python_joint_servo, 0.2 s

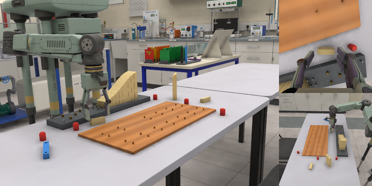R joints 98 102 -86 118 -78 88 39, 564 -263 792, 0 0 -100, -33 -94 0, 69. Torso joints 550. Base. Camera 1323 -924 1081, -63 75 -22, 77 64 -4
arm.servo_j([1.708, 1.772, -1.503, 2.055, -1.366, 1.534, 0.687])
arm.gripper.move(0.069)
torso.move(0.550)
base.move(0.000, 0.000, 0.000)

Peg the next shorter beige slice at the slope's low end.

arm.servo_j([1.707, 1.753, -1.536, 2.065, -1.399, 1.512, 0.693])
